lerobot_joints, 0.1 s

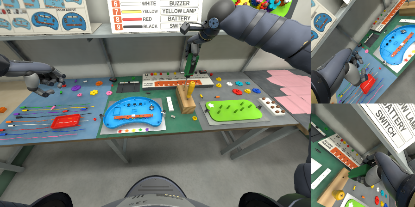R joints 108 38 -92 87 77 -72 39, 649 -175 272, 3 -7 -100, 98 19 2, 36, tips 14 20 124, 21 71 125, 4 71 126, -13 72 121, -28 67 109. L joints 83 90 -54 124 93 -79 21, 421 360 268, 0 0 -100, -97 25 0, 7, tips 17 -31 106, 18 -63 108, 7 -43 74, -10 -41 66, -22 -39 59. Torso joints 604. Base. Head 0 49. Camera 129 0 533, 66 0 -75, 0 -100 0
{"right_j1.pos": 108.3, "right_j2.pos": 38.2, "right_j3.pos": -92.4, "right_j4.pos": 86.7, "right_j5.pos": 76.9, "right_j6.pos": -72.1, "right_j7.pos": 39.1, "right_grip.pos": 37, "right_thumb_x.pos": 14.1, "right_thumb_y.pos": 20.4, "right_thumb_z.pos": 124.5, "right_index_x.pos": 21.1, "right_index_y.pos": 70.6, "right_index_z.pos": 125.4, "right_middle_x.pos": 3.9, "right_middle_y.pos": 71.4, "right_middle_z.pos": 125.7, "right_ring_x.pos": -12.5, "right_ring_y.pos": 72.2, "right_ring_z.pos": 121.2, "right_little_x.pos": -27.5, "right_little_y.pos": 67.5, "right_little_z.pos": 109.3, "left_j1.pos": 83.0, "left_j2.pos": 90.0, "left_j3.pos": -54.4, "left_j4.pos": 123.6, "left_j5.pos": 93.1, "left_j6.pos": -79.2, "left_j7.pos": 21.1, "left_grip.pos": 7, "left_thumb_x.pos": 16.9, "left_thumb_y.pos": -31.1, "left_thumb_z.pos": 105.9, "left_index_x.pos": 18.1, "left_index_y.pos": -62.9, "left_index_z.pos": 107.5, "left_middle_x.pos": 6.5, "left_middle_y.pos": -43.2, "left_middle_z.pos": 74.0, "left_ring_x.pos": -9.6, "left_ring_y.pos": -40.7, "left_ring_z.pos": 65.8, "left_little_x.pos": -21.5, "left_little_y.pos": -39.1, "left_little_z.pos": 59.3, "t1.pos": 604.5, "forward.pos": 0.0, "left.pos": 0.0, "turn_left.pos": 0.0, "pan.pos": 0.0, "tilt.pos": 48.8}

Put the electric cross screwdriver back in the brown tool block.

{"right_j1.pos": 108.4, "right_j2.pos": 37.4, "right_j3.pos": -92.8, "right_j4.pos": 86.6, "right_j5.pos": 76.7, "right_j6.pos": -73.0, "right_j7.pos": 39.4, "right_grip.pos": 21, "right_thumb_x.pos": 16.8, "right_thumb_y.pos": 63.3, "right_thumb_z.pos": 107.5, "right_index_x.pos": 20.1, "right_index_y.pos": 47.6, "right_index_z.pos": 117.4, "right_middle_x.pos": 4.5, "right_middle_y.pos": 57.4, "right_middle_z.pos": 120.6, "right_ring_x.pos": -12.3, "right_ring_y.pos": 65.9, "right_ring_z.pos": 120.0, "right_little_x.pos": -27.4, "right_little_y.pos": 67.4, "right_little_z.pos": 109.3, "left_j1.pos": 83.0, "left_j2.pos": 90.1, "left_j3.pos": -54.4, "left_j4.pos": 123.7, "left_j5.pos": 93.1, "left_j6.pos": -79.2, "left_j7.pos": 21.1, "left_grip.pos": 7, "left_thumb_x.pos": 17.0, "left_thumb_y.pos": -31.1, "left_thumb_z.pos": 105.8, "left_index_x.pos": 17.7, "left_index_y.pos": -63.3, "left_index_z.pos": 108.4, "left_middle_x.pos": 6.5, "left_middle_y.pos": -43.3, "left_middle_z.pos": 73.3, "left_ring_x.pos": -9.6, "left_ring_y.pos": -40.7, "left_ring_z.pos": 65.9, "left_little_x.pos": -21.2, "left_little_y.pos": -39.1, "left_little_z.pos": 58.6, "t1.pos": 604.6, "forward.pos": 0.0, "left.pos": 0.0, "turn_left.pos": 0.0, "pan.pos": 0.1, "tilt.pos": 48.6}
